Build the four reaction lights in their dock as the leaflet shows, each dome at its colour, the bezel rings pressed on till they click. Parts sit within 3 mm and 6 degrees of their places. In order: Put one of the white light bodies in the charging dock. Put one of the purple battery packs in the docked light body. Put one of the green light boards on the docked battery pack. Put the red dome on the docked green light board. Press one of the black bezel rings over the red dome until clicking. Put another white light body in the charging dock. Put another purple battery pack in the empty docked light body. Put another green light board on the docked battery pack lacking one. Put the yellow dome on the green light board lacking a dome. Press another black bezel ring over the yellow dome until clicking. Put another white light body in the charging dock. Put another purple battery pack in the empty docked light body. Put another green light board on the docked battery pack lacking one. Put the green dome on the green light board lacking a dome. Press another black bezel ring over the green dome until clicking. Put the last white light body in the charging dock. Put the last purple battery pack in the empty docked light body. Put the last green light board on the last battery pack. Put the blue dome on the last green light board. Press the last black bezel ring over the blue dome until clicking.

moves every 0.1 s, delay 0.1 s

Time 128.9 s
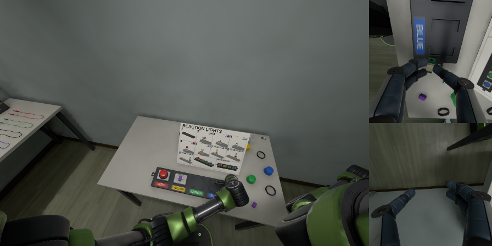C549 R703700301500600500402500518061t500460645i512539646m488539646e606638270 L558707306501600500524500597009t500513645i512487647m488487646e474651254

L414494525500498501500
L412496525
L410498525500498501500
L410499525
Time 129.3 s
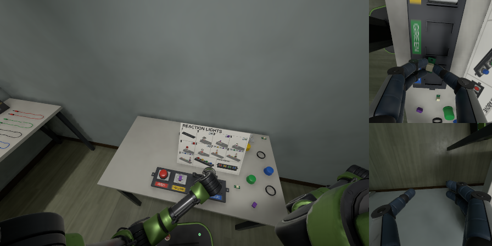C549 R703700301500600500402500518061t500460645i512539646m488539646e606637269 L527704316501600500522500597009t500513645i512487647m488487646e455656248

L415500524
L425501523501499500500
L442506518
L460509512501499501500
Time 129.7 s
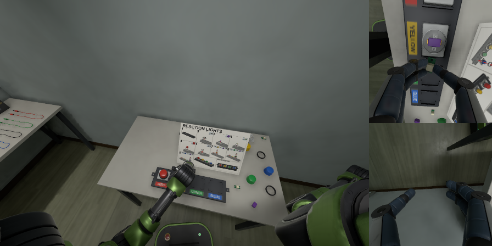C549 R703700301500600500402500518061t500460645i512539646m488539646e607637270 L501704324501600500521500598009t500513645i512487647m488487646e444657240

L477508506
hold
L495502500
hold
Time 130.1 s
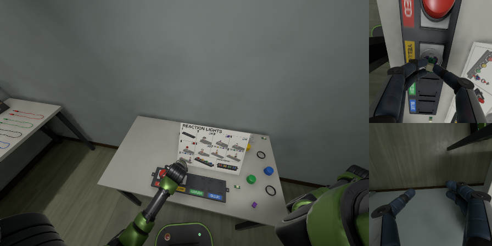C549 R703700301500600500402500518061t500460645i512539646m488539646e607637270 L493707326500600500520500598009t500513645i512487647m488487646e441657237

hold
Li500505498m500503498
L499500500498497500500
L499500501495493500500
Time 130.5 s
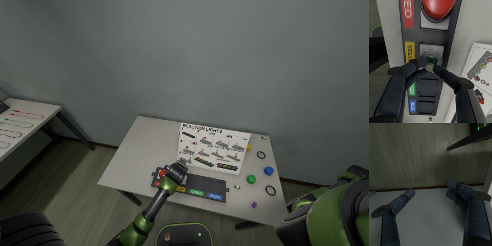C549 R703700301500600500402500518061t500460645i512539646m488539646e606637270 L493707326500600500520500598008t500512645i512487646m488488645e441657237

L499501502492489501500
L500502502491487501500m500500501
L500503502492488501500t500499500i500503499m500499501
L500505502
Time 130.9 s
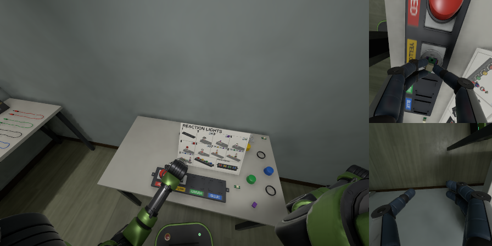C549 R703700301500600500402500518061t500460645i512539646m488539646e606637270 L493708327500600492509508599007t500512645i512487646m488489645e444657241

L499506501
hold
hold
hold
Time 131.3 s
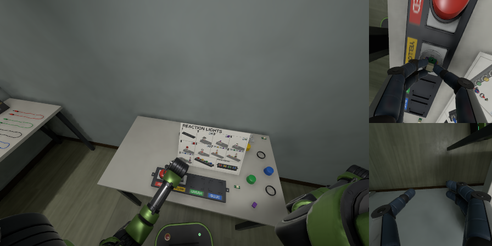C549 R703700301500600500402500518061t500460645i512539646m488539646e606637269 L493709327500599489504511599008t500513645i512487646m488488645e445657243

Lt500497499m500501500
R499499499 Li500504499
L499500499500499500500
L498500499500494500500t500497499
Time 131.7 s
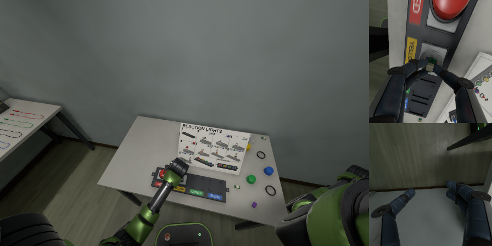C549 R703700301500600500402500518061t500460645i512539646m488539646e606637270 L493709327499599489504511599008t500513645i512487646m488488645e445657244

L498500498500489500500m500501500
L498500498500490500500
hold
L499499499500497500500t500498500i500503499
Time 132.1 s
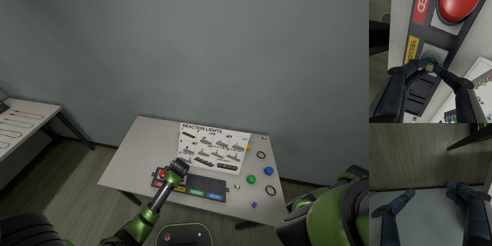C549 R703700300500600500402500518061t500460645i512539646m488539646e606637269 L493709327500599489495511599008t500513645i512487646m488489646e446657244

hold
Lt500499500m500499500
hold
L499500499i500502499
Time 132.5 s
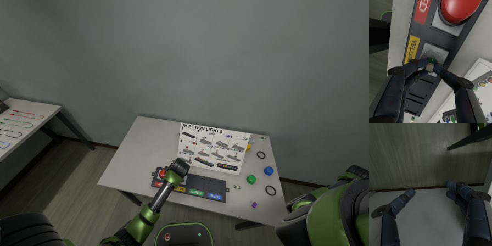C549 R703700300500600500402500518061t500460645i512539646m488539646e606637269 L493709327501599488493512599008t500513645i512487647m488488646e446657244

L499502499
L499503499t500499500i500501500
Lt500500501i500501500
Lt500502500i500499500m500499500
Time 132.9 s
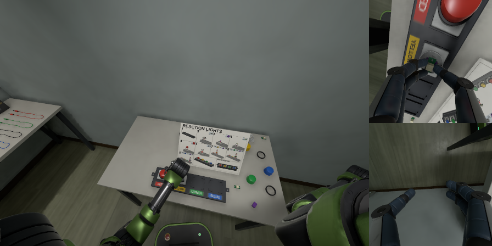C549 R703700300500600500402500518061t500460645i512539646m488539646e606637269 L493710327501599489493511599009t500513646i512486647m488488646e446657244

L499501498t500504500i500497500m500497500
Lt500505500i500496500m500496500
Lt500505500i500496500m500496500
Lt500505500m500498500
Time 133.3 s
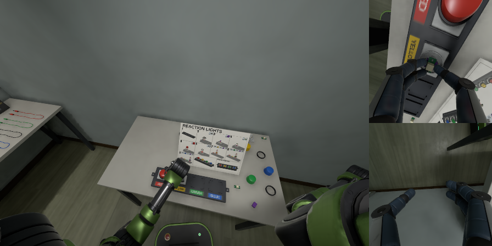C549 R703700301500600500402500518061t500460645i512539646m488539646e606637270 L493710327500599489493511599013t500515645i512484647m488486646e446657244

Lt500504501
hold
Lm500499501
Lm500498501
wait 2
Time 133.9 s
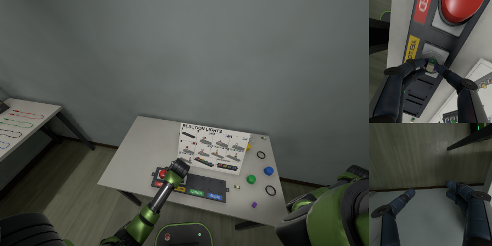C549 R703700300500600500402500518061t500460645i512539646m488539646e606637269 L493710327500599489493511599021t500520646i512481647m488483646e446657244

R489498510500497500500 L500484503t500504500i500496500m500495500
R477498522500493500500 L501470509501501500500t500503500i500497500m500496500
R461499538501488500500 L501465520505501500500t500511500i500489500m500488500
R450499549502485501500 L501472528510502500500t500517500i500482500m500482500
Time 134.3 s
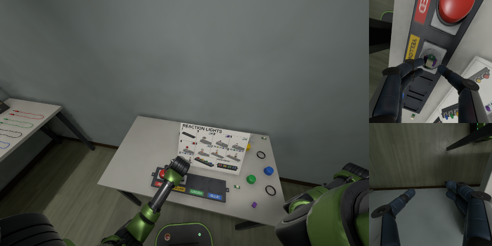C549 R699700305500600500401500514061t500460645i512539646m488539646e604639270 L493705329500599489493511599028t500523646i512478647m488478647e446657245

R441498557503482502500 L500483531510501500500t500519500i500480500m500480500
R438496560504481502500 L501491529508501500500
R437497561505480503500 L501496520t500507499
R436498562505480504500
